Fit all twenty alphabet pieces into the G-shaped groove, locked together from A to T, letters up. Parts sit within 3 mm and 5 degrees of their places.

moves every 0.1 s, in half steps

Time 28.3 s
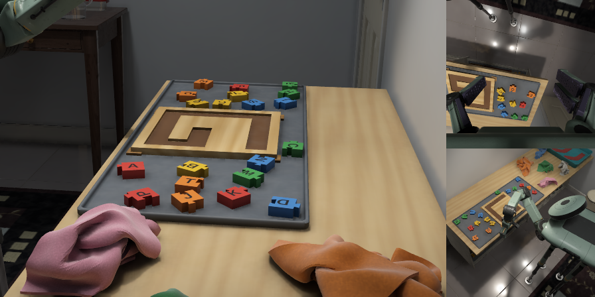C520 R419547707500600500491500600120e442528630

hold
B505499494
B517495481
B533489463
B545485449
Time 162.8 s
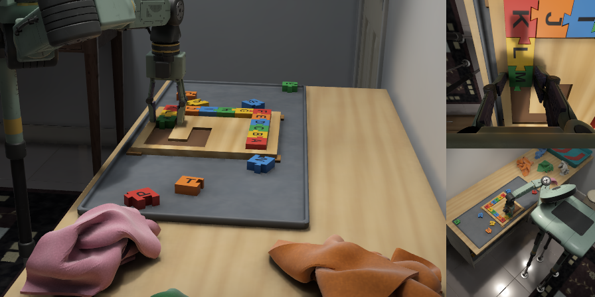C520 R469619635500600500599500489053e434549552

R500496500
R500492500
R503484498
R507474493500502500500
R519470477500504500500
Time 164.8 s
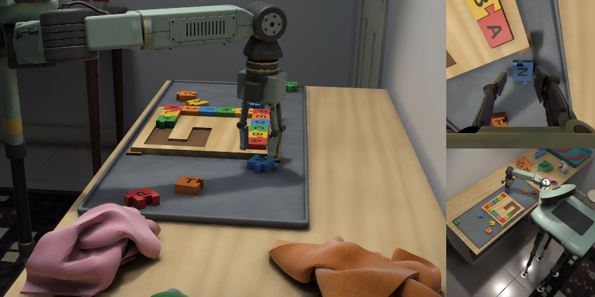C520 R521615574500600500589500454054e434557550

hold
hold
R501500502
hold
hold
R500508500
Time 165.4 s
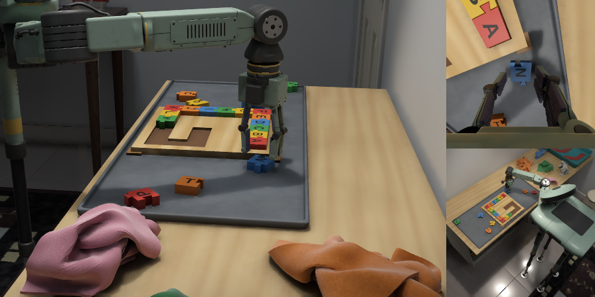C520 R521616574500600500589500454053e434558550

R500516500
R500520500
R500518500
R498514501
R498510501500500500480
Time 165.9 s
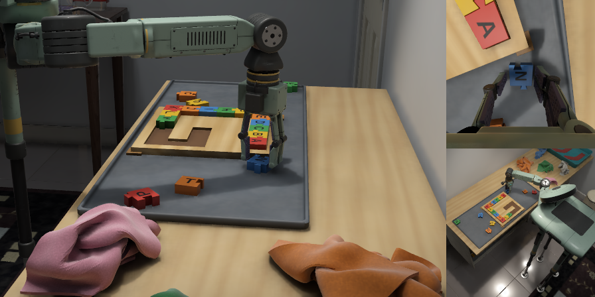C520 R521621574500600500589500454054e434560549

R500506500
R500504500
hold
R500502500
hold
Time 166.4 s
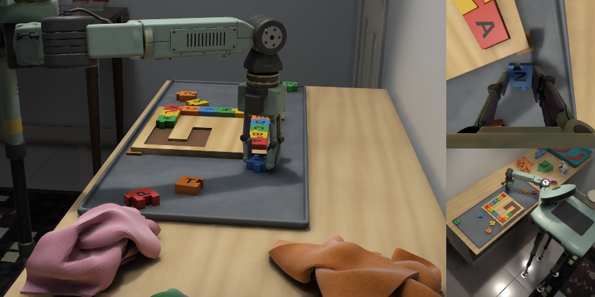C520 R521621574500600500589500454043e434560549

hold
hold
R500500500
R499488498
R501472497
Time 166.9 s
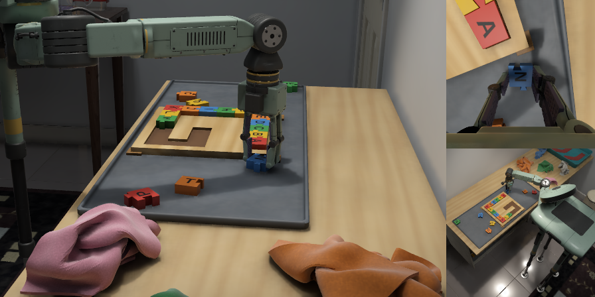C520 R521620574500600500589500454042e434560549

R498454501
R495446508
R490450511
R487462513
R491480508
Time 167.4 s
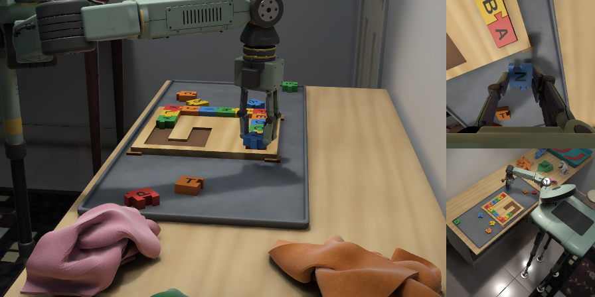C520 R519608576501600499589499454042e433554550

hold
hold
hold
R496500505
R488502512500498500500
R469502530500494500500
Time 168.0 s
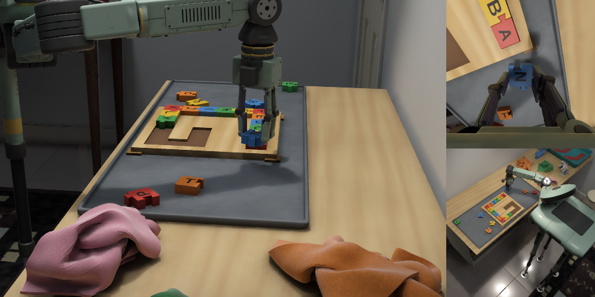C520 R518608577500600500589500455042e432553550

R449500550500490500500
R425498569501484502500
R409498581503482501500
R403500587501480502500
R403498587501480502500
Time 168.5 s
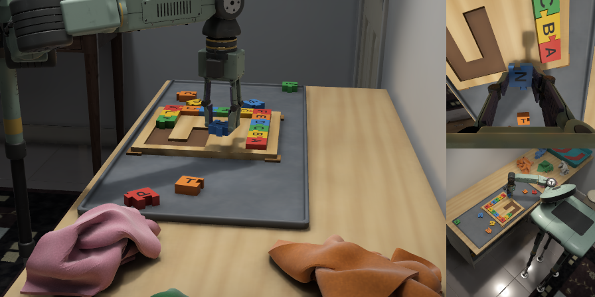C520 R499608595501600499594499467042e422551547

R404498589501480502500
R404502589502480503500
R409508589502480503500
R416512582501482502500
R430516566501486502500
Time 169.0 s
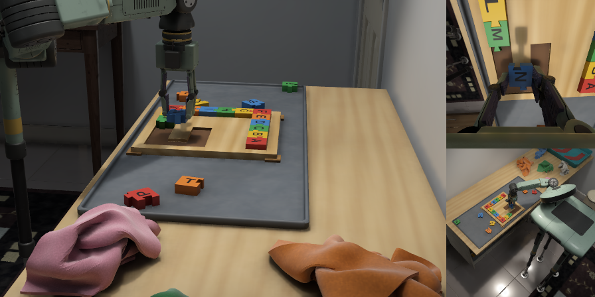C520 R475609617501600499599499484042e419548546

R448516548501490502500
R472514527
R490510511503498501500
R499506503
hold
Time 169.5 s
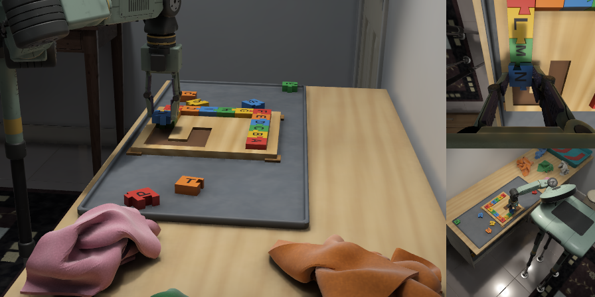C520 R468613624500600500599500489042e421549547

hold
hold
R502502499
R501506497
R501510497
R500512500
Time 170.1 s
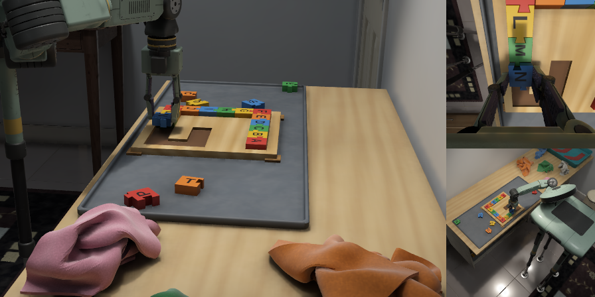C520 R468614624500600500599500489042e421549547

hold
hold
R500500500
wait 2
R500506500
R500512500
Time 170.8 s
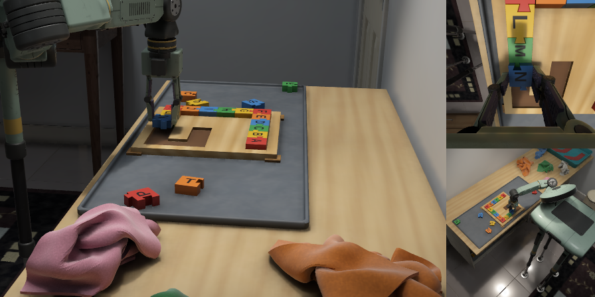C520 R468615624500600500599500489042e421550547

R500514500
R500512500
R500512500
R500510500
R500506500
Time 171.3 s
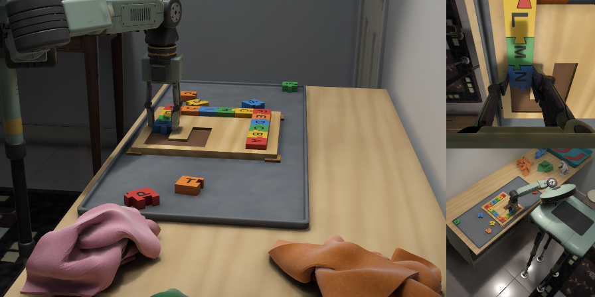C520 R468618624500600501599500489042e422551546

hold
hold
R500500500500500500514
R500500500500500500511
hold
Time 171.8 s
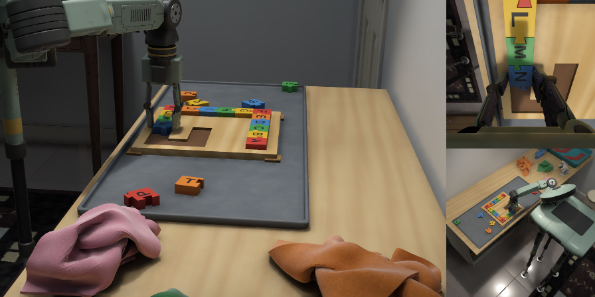C520 R468619624500600500599500489050e422551546

hold
hold
R500496500
R501488502
R501480506500504500500
